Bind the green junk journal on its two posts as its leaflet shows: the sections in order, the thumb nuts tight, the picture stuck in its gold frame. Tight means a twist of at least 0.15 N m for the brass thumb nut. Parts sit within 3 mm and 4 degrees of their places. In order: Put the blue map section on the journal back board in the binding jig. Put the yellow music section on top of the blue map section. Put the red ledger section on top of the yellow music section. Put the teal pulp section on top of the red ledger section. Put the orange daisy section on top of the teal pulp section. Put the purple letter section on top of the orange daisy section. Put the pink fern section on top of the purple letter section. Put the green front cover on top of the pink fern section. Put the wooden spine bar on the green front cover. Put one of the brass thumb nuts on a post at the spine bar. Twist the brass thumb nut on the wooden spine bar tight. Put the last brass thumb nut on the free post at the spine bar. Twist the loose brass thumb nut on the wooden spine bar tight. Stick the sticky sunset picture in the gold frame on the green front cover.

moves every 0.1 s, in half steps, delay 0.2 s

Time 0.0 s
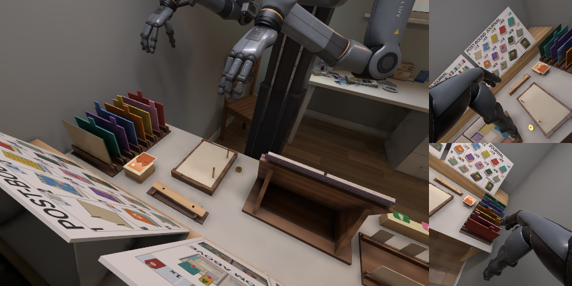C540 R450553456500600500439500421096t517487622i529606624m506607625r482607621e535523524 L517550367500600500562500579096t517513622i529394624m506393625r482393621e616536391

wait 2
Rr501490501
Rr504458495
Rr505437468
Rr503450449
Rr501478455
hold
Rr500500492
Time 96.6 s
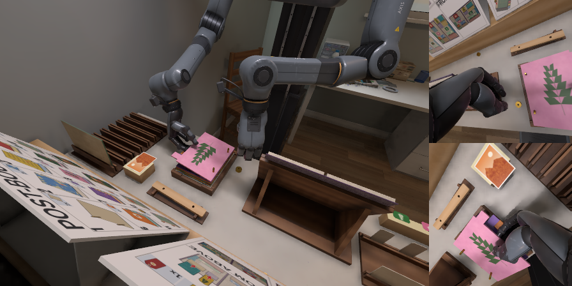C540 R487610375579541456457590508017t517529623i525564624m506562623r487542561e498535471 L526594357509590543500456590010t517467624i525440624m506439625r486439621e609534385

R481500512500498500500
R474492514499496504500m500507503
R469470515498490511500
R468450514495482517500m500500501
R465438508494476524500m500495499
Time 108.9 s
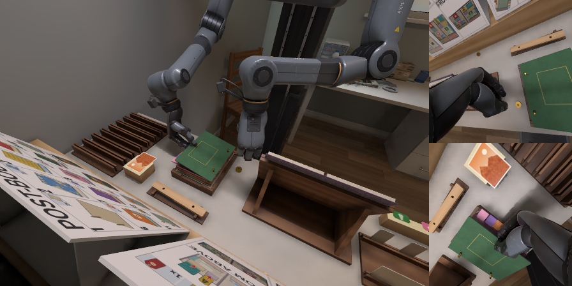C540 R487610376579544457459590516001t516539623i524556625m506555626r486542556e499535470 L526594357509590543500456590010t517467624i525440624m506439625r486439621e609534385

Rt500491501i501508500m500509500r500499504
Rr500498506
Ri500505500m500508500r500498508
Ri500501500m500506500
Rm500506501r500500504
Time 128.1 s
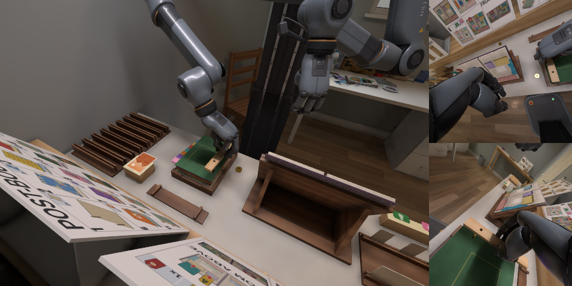C540 R513602363500600500588500453017t517531623i525565625m506564624r487542557e451504435 L560562370509590544500456590010t517467624i525440624m506439625r486439621e638533398

R498510501500498500500
R499516503502496499500
R499518503
R500516504502498499500
R500514504
hold
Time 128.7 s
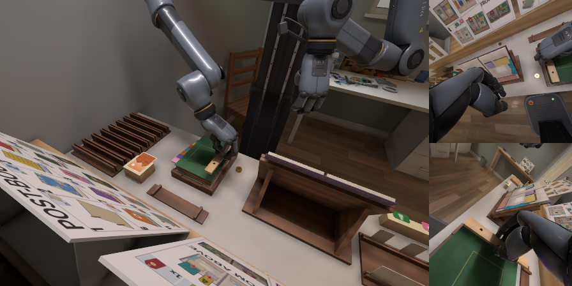C540 R513605363501600500589500454017t517531623i525565625m506564624r487542557e452505433 L560562370509590544500456590010t517467624i525440624m506439625r486439621e638533398

hold
hold
R498504501499498498500
R498508501
R499510498499500498500
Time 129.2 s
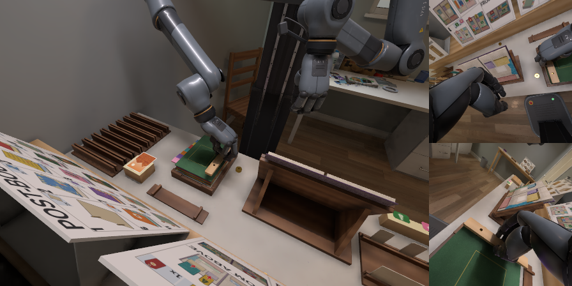C540 R513607364501600501589500455017t517531623i525565625m506564624r487542557e453505433 L560562370509590544500456590010t517467624i525440624m506439625r486439621e638533398

R500510500
hold
hold
hold
R502504499
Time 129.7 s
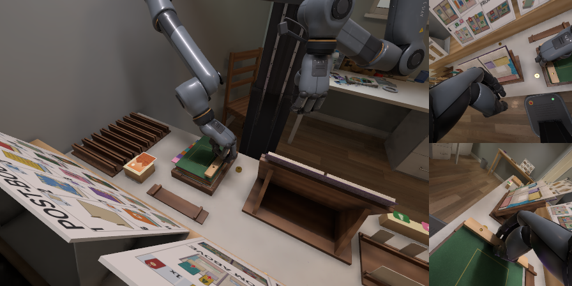C540 R512609364502600500589498455017t517531623i525565625m506564624r487542557e454506432 L560562370509590544500456590010t517467624i525440624m506439625r486439621e638533398

R502506499
R500510500
R500512500501500502500
R501510502
R500508500
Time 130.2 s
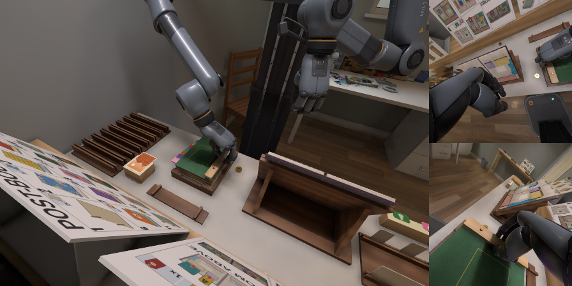C540 R513611364502600500589498455017t517531623i525565625m506564624r487542557e454507432 L560562370509590544500456590010t517467624i525440624m506439625r486439621e638533398

hold
hold
hold
Rt504527489i499484494m500486494r500501500
Rt501509497i500495498m500495498r500501500
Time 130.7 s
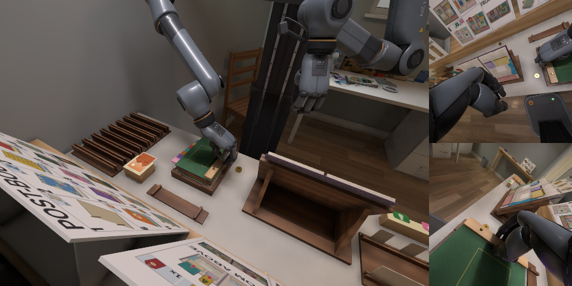C540 R513612364501600501589499455017t517531623i525565625m506564624r487542557e455507431 L560562370509590543500456590010t517467624i525440624m506439625r486439621e638533398

Rt500499500i500501500m500501500r500499500
Rt500499500i500501500m500501500r500499500
Rt500498500i500502500m500501500
Rt500498500i500502500m500502500
Rt500493500i500505500m500505499r500500502
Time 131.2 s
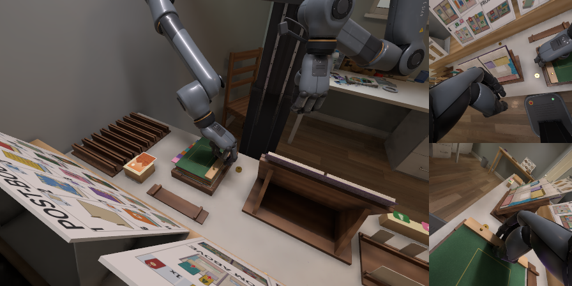C540 R513612364501600501589499455021t517529623i525567625m506566625r487542557e455507431 L560562370509590543500456590010t517467624i525440624m506439625r486439621e638533398

Rt499487501i501509500m500510500r500499505
R499506503t499485501i501506500m500507500r500499505
Rt499485501m500503500r500499506
Rt499487501r500499505
hold
